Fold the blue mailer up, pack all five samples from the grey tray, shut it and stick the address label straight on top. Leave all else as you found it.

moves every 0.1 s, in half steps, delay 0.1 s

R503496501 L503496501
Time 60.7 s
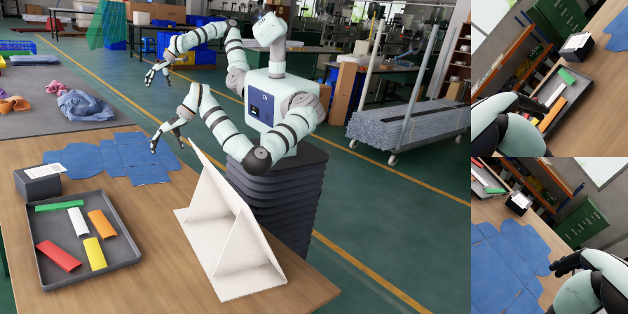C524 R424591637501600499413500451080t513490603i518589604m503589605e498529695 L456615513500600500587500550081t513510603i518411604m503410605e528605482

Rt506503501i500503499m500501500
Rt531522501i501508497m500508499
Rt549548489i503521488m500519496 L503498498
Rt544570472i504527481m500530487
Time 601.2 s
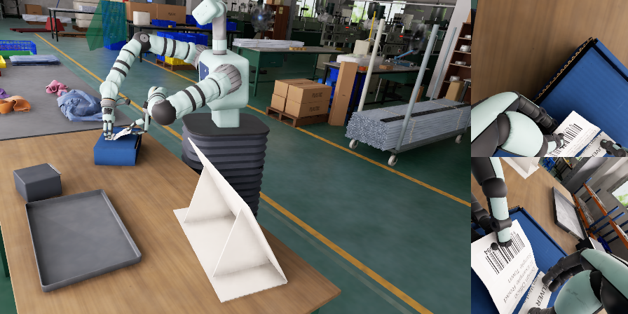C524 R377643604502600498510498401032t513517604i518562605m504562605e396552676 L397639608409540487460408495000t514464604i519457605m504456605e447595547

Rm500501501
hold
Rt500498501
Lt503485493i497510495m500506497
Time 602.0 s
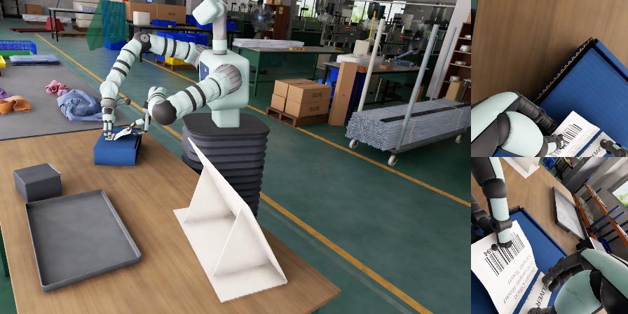C524 R377643604501600499510499400032t512517605i518562605m504562605e396552676 L397639608409540487460408495000t514466604i519456605m504456605e447595547

Rm499501500 Lt500502500i500497500m500497500
Lt500505500i501494500m500496500
Lt499504500i500493500m500496500
Rm500501500 Li499493500
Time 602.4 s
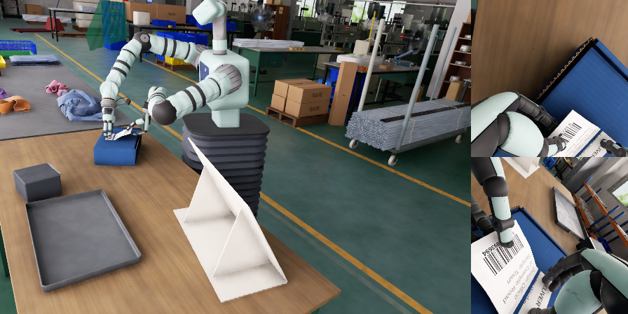C524 R377643604501600499510498401032t512517604i518562605m503562605e396552676 L397639608409540487460408495003t514468604i519454605m504453605e447595547

Rt501497501 Lt499502500i498495500
Lm499499500
Li499500500
Li500502500
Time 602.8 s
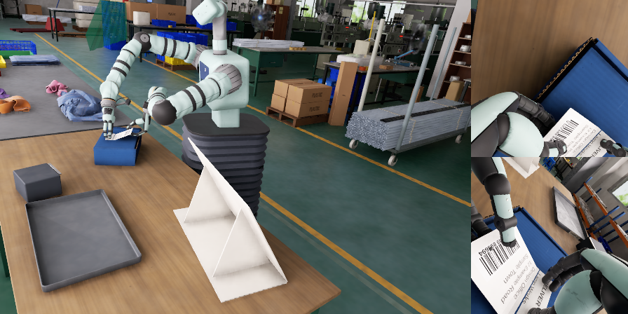C524 R377643604501600499510498401033t513517604i518562605m503562605e396552676 L397639608409540487460408495011t513471604i518447605m504450605e447595547

hold
hold
hold
hold
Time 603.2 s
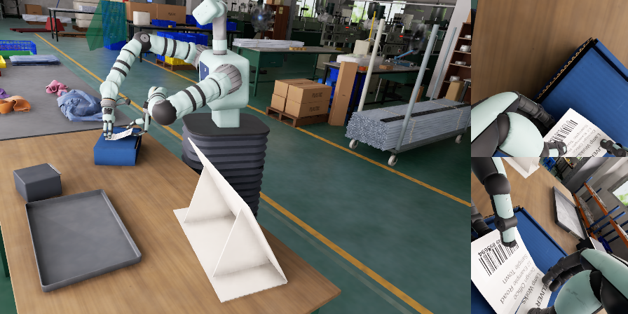C524 R377643604501600499510499401033t513517604i518562605m503563605e396552676 L397639608409540487460408495010t513472604i518448605m503449605e447595547

Rt501496501 L499498503
hold
hold
Rm500499500
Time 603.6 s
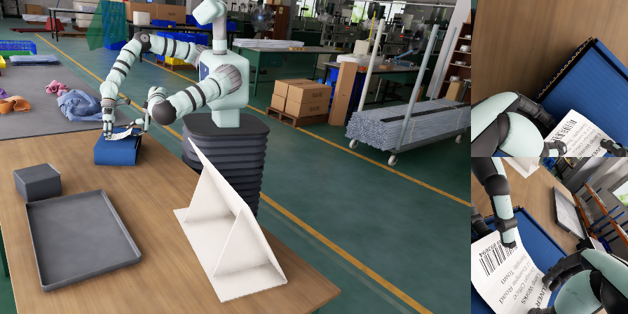C524 R377643604501600499510499401033t513517605i518562605m503563605e396552676 L397639608409540487460408495010t513472604i518449605m503449605e447595547

hold
L503498501
L508496502501500497500
L516496505502500495500
